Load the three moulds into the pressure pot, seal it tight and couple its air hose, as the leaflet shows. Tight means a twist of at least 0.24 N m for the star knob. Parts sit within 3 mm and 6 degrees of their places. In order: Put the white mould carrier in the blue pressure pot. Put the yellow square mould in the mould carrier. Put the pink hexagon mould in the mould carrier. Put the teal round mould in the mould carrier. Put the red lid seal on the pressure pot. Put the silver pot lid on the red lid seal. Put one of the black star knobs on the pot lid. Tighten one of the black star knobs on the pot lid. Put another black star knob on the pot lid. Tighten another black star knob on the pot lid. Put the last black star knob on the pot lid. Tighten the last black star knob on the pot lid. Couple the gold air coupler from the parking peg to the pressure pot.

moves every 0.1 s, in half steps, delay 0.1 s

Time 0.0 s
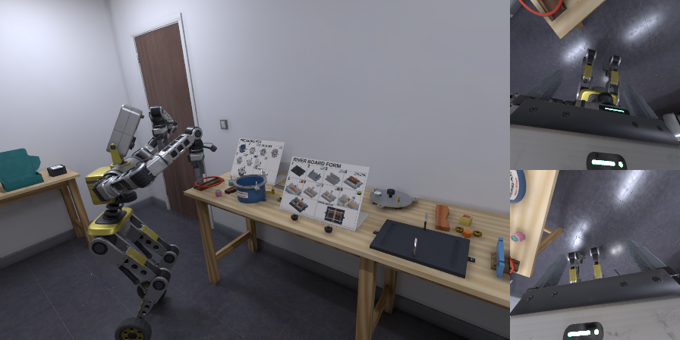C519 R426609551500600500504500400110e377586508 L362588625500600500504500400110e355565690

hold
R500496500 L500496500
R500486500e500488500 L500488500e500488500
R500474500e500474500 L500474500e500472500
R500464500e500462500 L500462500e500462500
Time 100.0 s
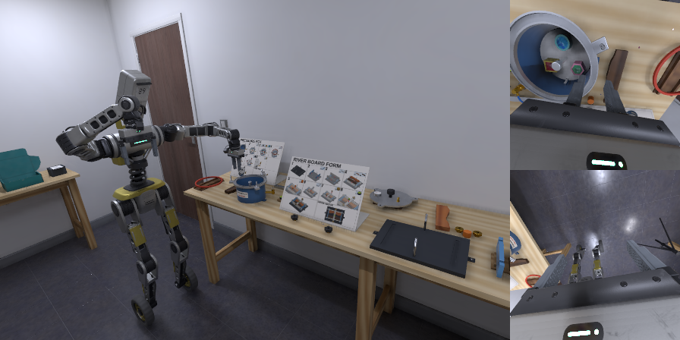C519 R381569504500600500435500424110e317545506 L462633641500600500435500576035e423578702

L470504549500536500500
L468506550500534500500
L470508549501534502500
L472508548501534502500
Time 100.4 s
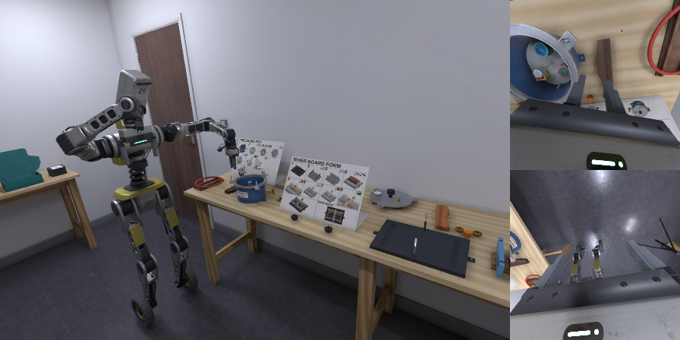C519 R381569504500600500435500424110e317545506 L455634654500600500461500592035e413568713

L472508548500536500500
L473506550500536500500
L470506549500534500500
L470506549500534500500e459466521
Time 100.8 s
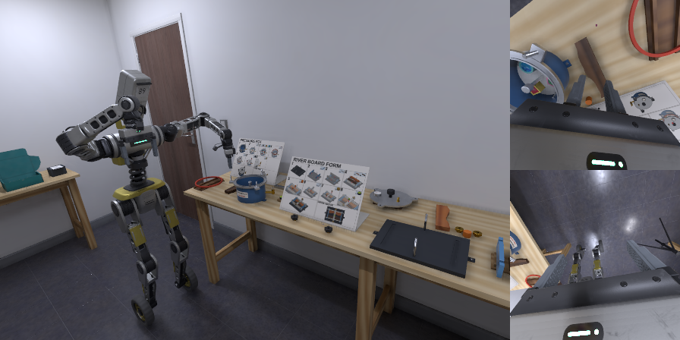C519 R381569504500600500435500424110e317545506 L449636664500600500487500599035e404559719

L470508549500536500500
L472506548500536500500
L470506549501534502500
L470506549501534502500
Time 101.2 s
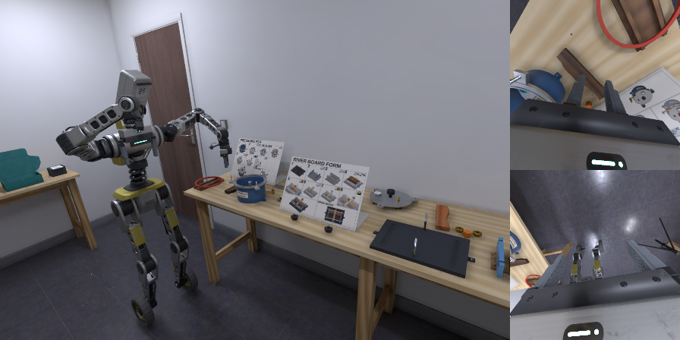C519 R381569504500600500435500424110e317545506 L442637675500600500514500599035e395551722

L472506548500536500500
L472506548500536500500
L472506548500534500500
L473508550500534500500e459484509
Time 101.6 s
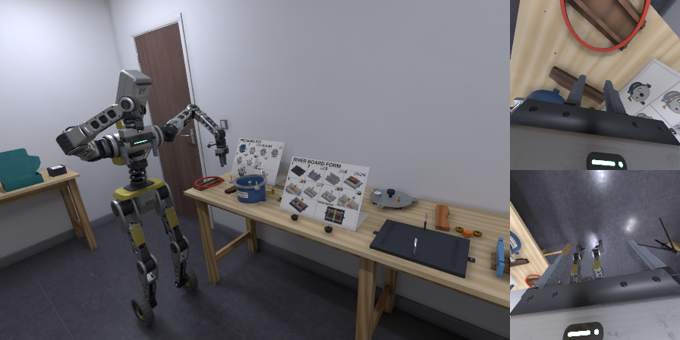C519 R381569504500600500435500424110e317545506 L436639686500600500540500592035e387545724

L471508551500536500500
L472508552500536500500
L474508551500536500500
L475512546500536500500
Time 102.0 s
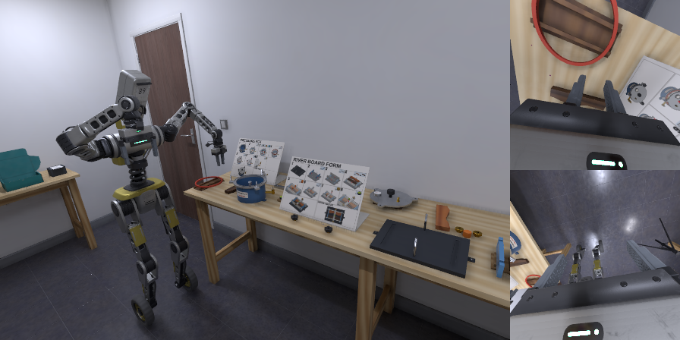C519 R381568504500600500435500424110e317545506 L430640695500600500560500580035e380543725

L477520541501534502500
L484536532501526502500
L491552521500518500500
L495562507500512500500e528528505
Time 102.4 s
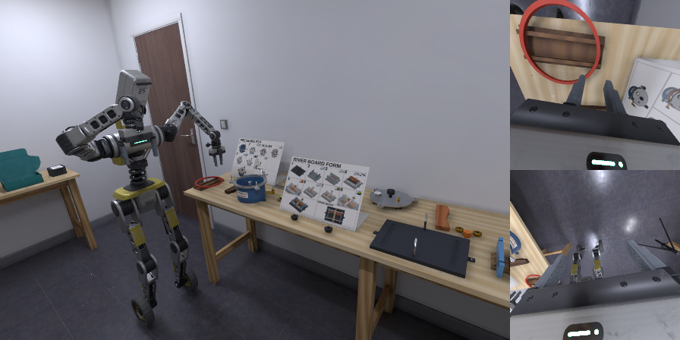C519 R381569504500600500435500424110e317545506 L425647705500600500578500562035e378543725

L497562502500508500500
L500550500500506500500
L500534500502504499500
L500518500
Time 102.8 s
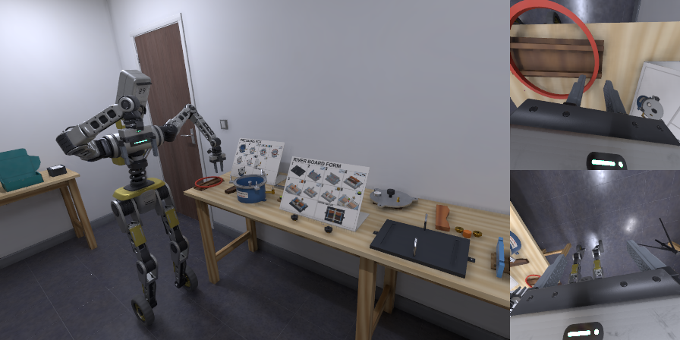C519 R381569504500600500435500424110e317545506 L425659705500600500582500557035e385548726

hold
hold
hold
L501506497500502500490
L501514497
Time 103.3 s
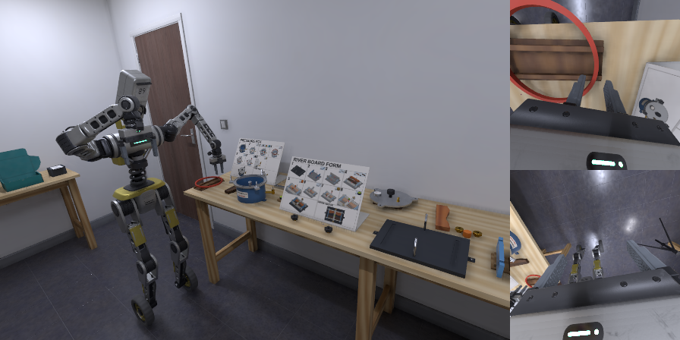C519 R381569504500600500435500424110e317545506 L425660705500600501582500557035e385549726

L500522500
L499526503
L500526500
L500524500
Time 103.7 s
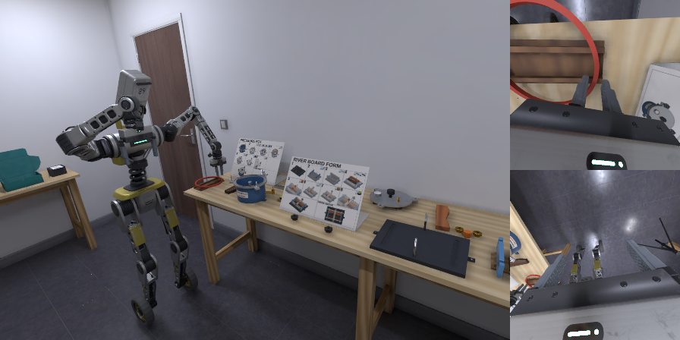C519 R381569504500600500435500424110e317545506 L425665705500600501583500556025e389552725

L502518499
L500512500
L500506500
hold
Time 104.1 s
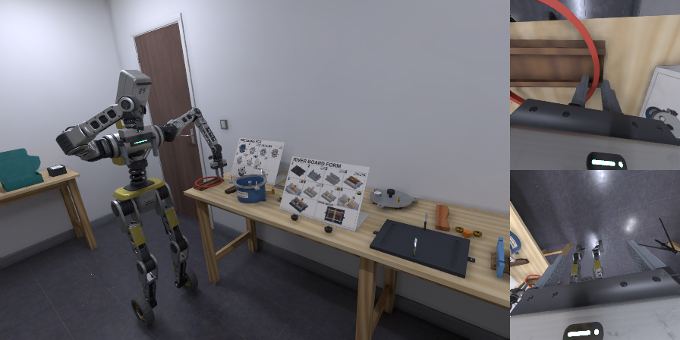C519 R381569504500600500435500424110e317545506 L425669705500600501583500556025e391553724

hold
L500500500500500500476
hold
hold
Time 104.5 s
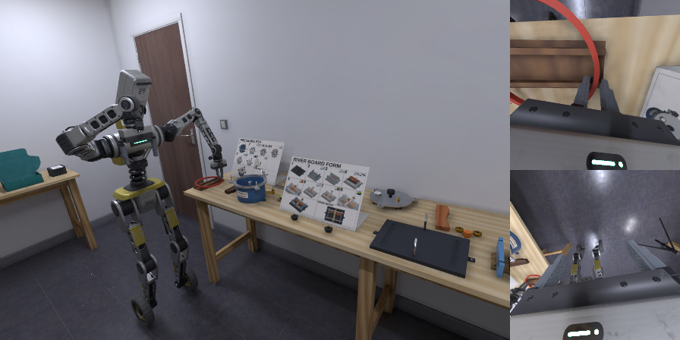C519 R381569504500600500435500424110e317545506 L425669705500600501583500556010e391553724

hold
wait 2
L501494502
L501486502
L500472500
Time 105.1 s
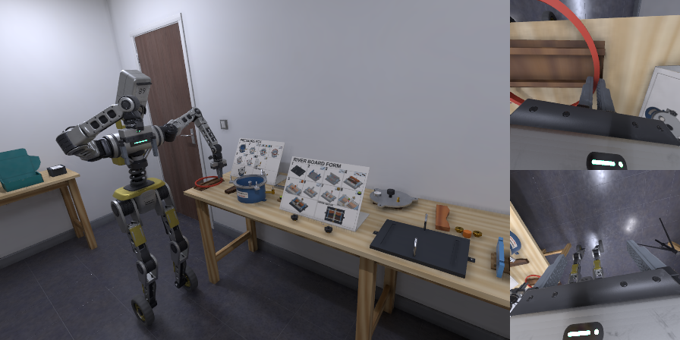C519 R381569504500600500435500424110e317545506 L425668705500600501583499556009e391552725

L497464499
L497460499e469482506
L500462500
L500466500
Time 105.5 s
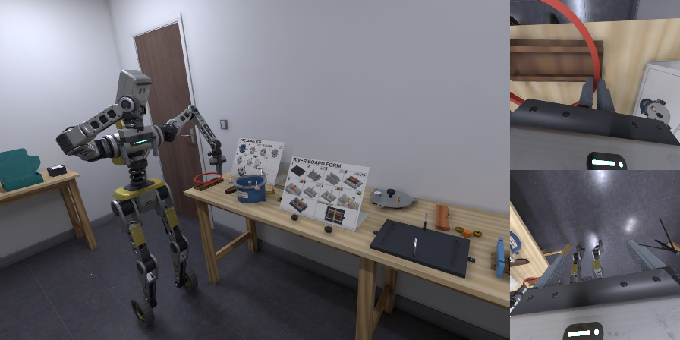C519 R381569504500600500435500424110e317545506 L425659705500600501583499556009e384548726

L500472500
L500480500
L500486500
hold
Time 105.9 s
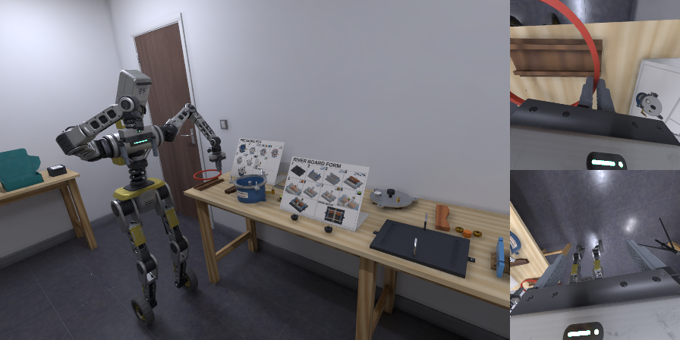C519 R381569504500600500435500424110e317545506 L425655705500600501583499556009e381546726

L500498500
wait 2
L503486496498498501500
L507472492498496501500
L512454484500494500500
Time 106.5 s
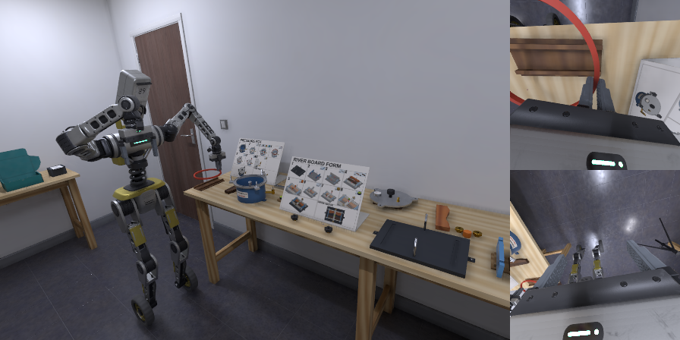C519 R381569504500600500435500424110e317545506 L425652705500600500582500557009e380545726

L516440480500490500500e479488500
L518436479500488500500
L517440477500488500500
L522450474500488500500
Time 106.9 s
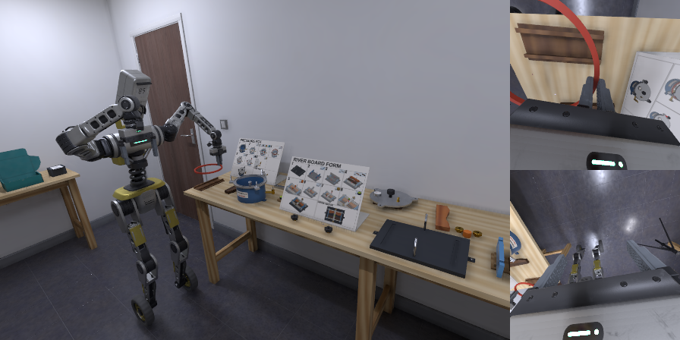C519 R381568504500600500435500424110e317545506 L429640700500600500578500563009e376541725

L528460468498484501500
L537474463498480501500
L542484460500476500500
L544490457500474500500
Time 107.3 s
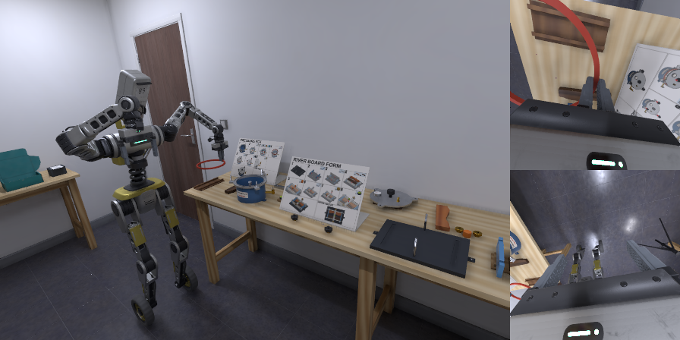C519 R381569504500600500435500424110e317545506 L435632694500600500570500571009e379542725

L546492456500474500500e550530495
L545494454500474500500
L547494453500474500500
L547494453500474500500
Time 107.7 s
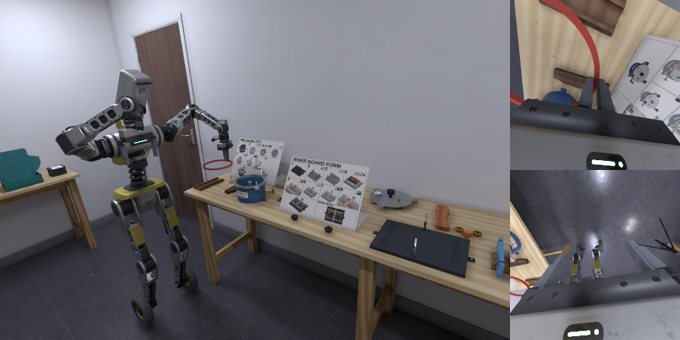C519 R381568505500600500435500424110e316545506 L446630684500600500552500585009e393549723

L549494452500474500500
L547494453500474500500
L547494453500474500500
L547494453499474498500
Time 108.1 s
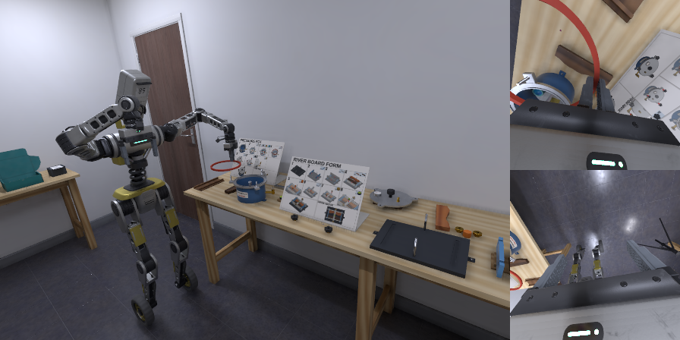C519 R381569504500600500435500424110e316545506 L455629674499600500536500593009e402555720

L547494453499474498500
L545496454500476500500
L546498451500476500500
L547502448500476500500
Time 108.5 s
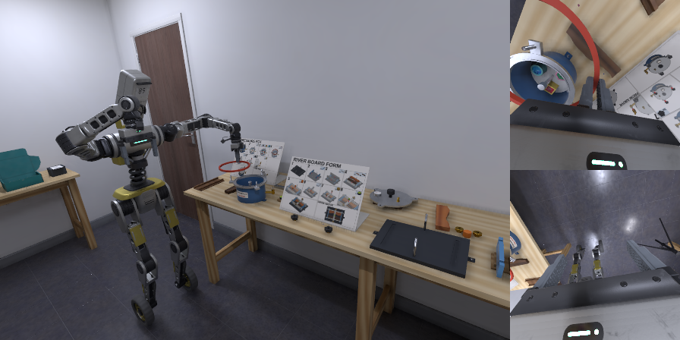C519 R381569504500600500435500424110e316545506 L465628664499600500517500598009e413567713

L547506448499478498500
L546510451499480498500
L542516456500480500500
L531528466500486500500
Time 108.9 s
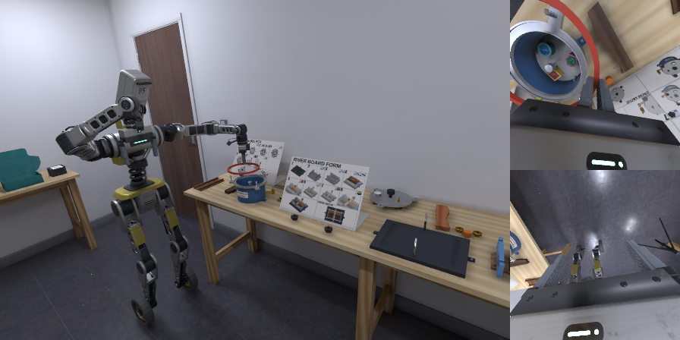C519 R381569504500600500435500424110e316545506 L477630652499600500498500600009e424581699

L520540479499492498500
L509548492
L502550499
L498542501500500500500
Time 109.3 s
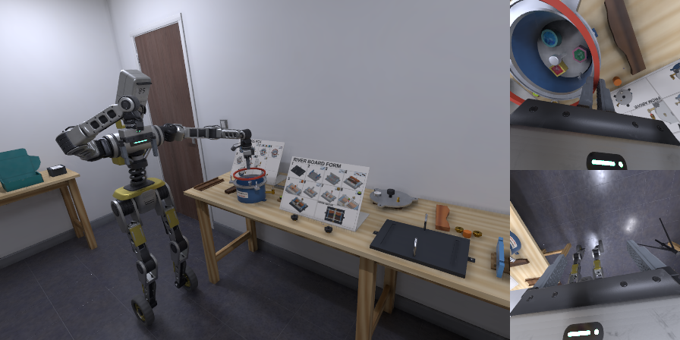C519 R381569504500600500435500424110e316545506 L480639648500600500492500600009e426585695

L499528498
L499514498
hold
hold
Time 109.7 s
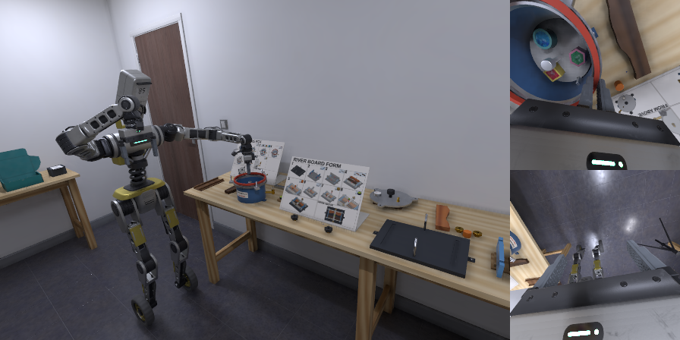C519 R381569504500600500435500424110e316545506 L480644648500600500492500600009e425586695

hold
L500500500
L502502499
L502506499
L500508500
L500508500
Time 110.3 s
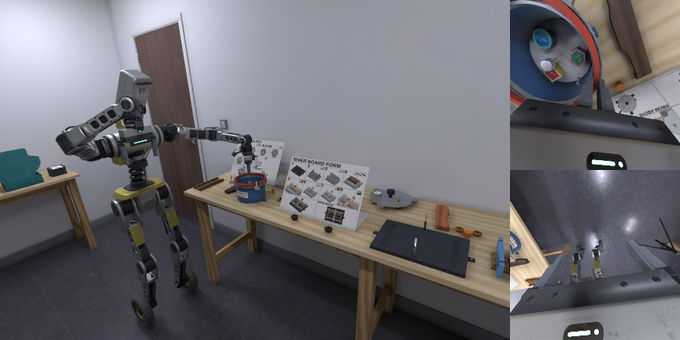C519 R381569504500600500435500424110e316545506 L480645648500600500492500600009e426586695

L500508500
L500506500
hold
hold
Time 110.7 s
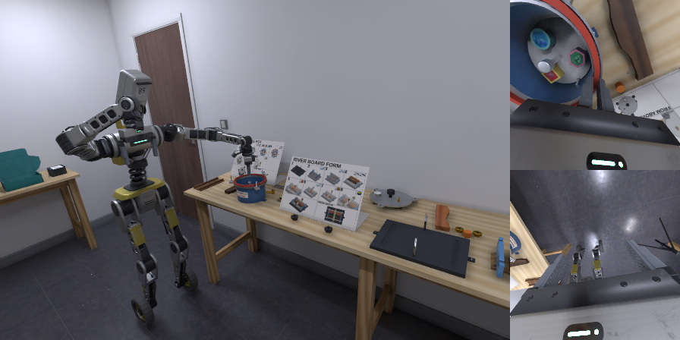C519 R381569504500600500435500424110e316545506 L480646648499600500492500600009e425587695

L500500500
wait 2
L500500500500500500515
L500500500500500500513
hold
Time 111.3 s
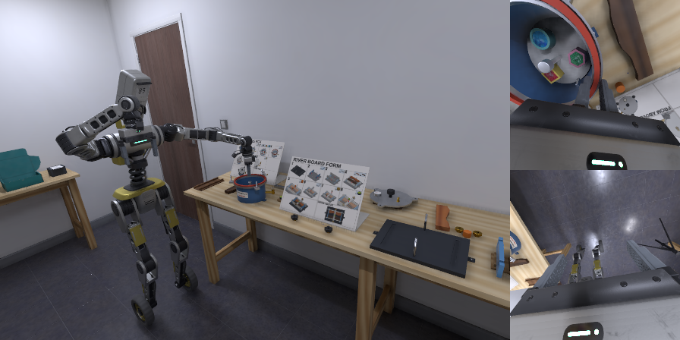C519 R381569504500600500435500424110e316545506 L480647648500600500492500600024e426587695

hold
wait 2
L500484500
L500466500500500500540
L499442503500500500540
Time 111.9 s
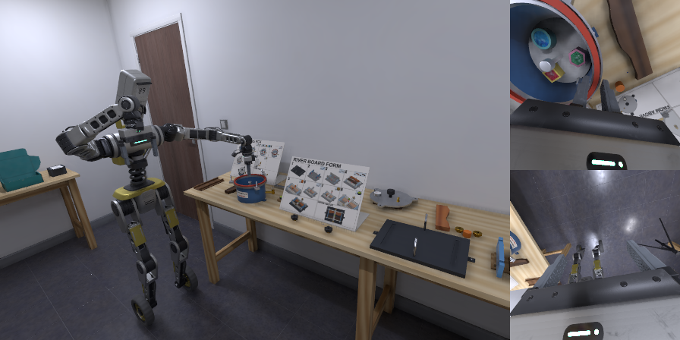C519 R381569504500600500435500424110e316545506 L480643648500600500492500600024e426586695

L498426505500500500540
L496426518500504500515
L493434532500510500500
L488446548500514500500
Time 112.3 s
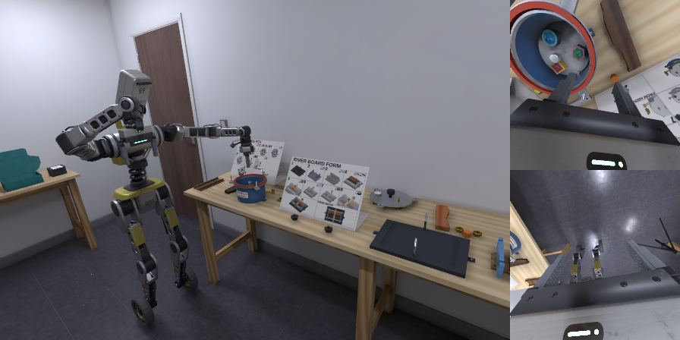C519 R381569504500600500435500424110e316545506 L480628652500600500496500600070e425580698

L486454561500516500500
L484458566501518502500
L483458567501520502500
L482460570500518500500
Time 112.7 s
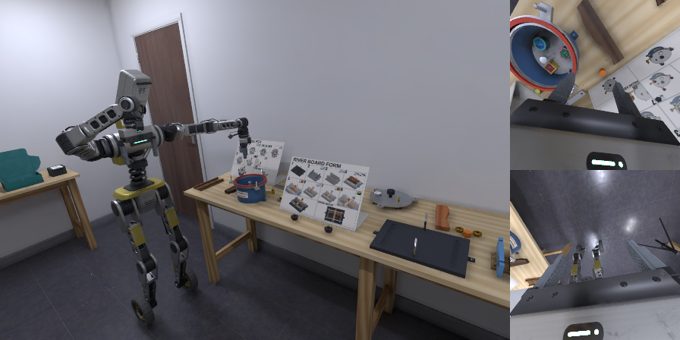C519 R381569504500600500435500424110e316545506 L477619664500600500507500600070e420574706

L481462573500518500500
L479468576500518500500
L480476578500518500500e453460535
L480480578501518502500
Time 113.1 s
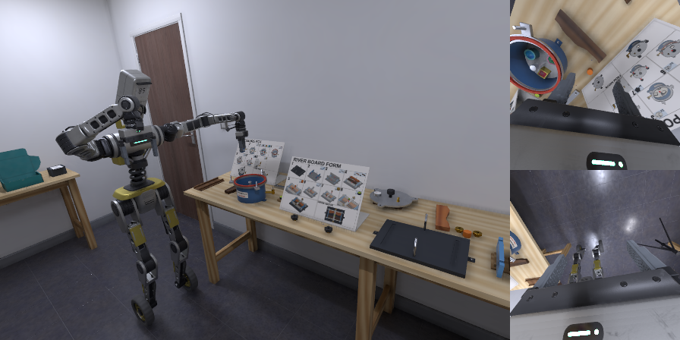C519 R381569504500600500435500424110e317545506 L472611683500600500523499597070e408562717

L481484580499516503500
L481488580500516500500
L480490578500518500500
L479490576500518500500
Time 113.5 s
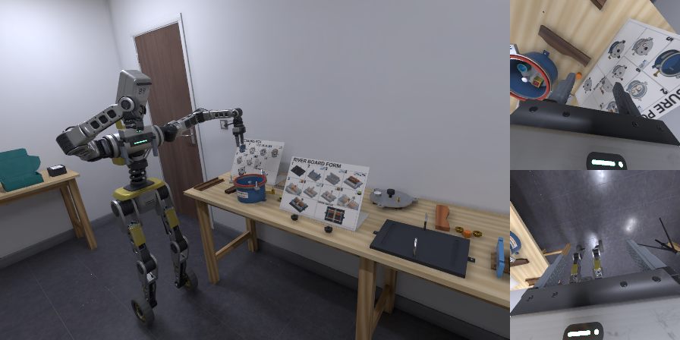C519 R381568504500600500435500424110e317545506 L467608700500600500536500593070e398555722

L479490576500516500500
L481490573500516500500
L485490563500514500500
L488492548500510500500
